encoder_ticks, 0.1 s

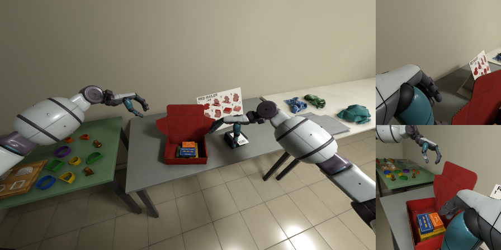R joints 49 50 -34 103 95 -69 -15, 620 -191 1003, -26 33 -91, 62 77 10, 119, tips 21 -13 152, 30 128 154, 6 130 154. L joints 64 57 -47 93 93 -49 18, 764 265 1079, -6 -58 -81, -97 22 -9, 42, tips 21 -27 153, 30 -90 155, 6 -89 154. Torso joints 534. Base. Head 0 42. Camera 155 0 1518, 74 0 -67, 0 -100 0
2603,2622,1666,3217,3127,1264,1880,119,21,-13,152,30,128,154,6,130,154,2776,2701,1518,3110,3100,1489,2249,42,21,-27,153,30,-90,155,6,-89,154,534,0,0,2048,2047,2527

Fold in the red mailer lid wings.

2605,2623,1667,3219,3128,1264,1882,119,21,-13,152,30,130,154,6,131,154,2729,2672,1582,3097,3089,1478,2296,42,21,-27,153,30,-89,155,6,-89,154,533,0,0,2048,2047,2527
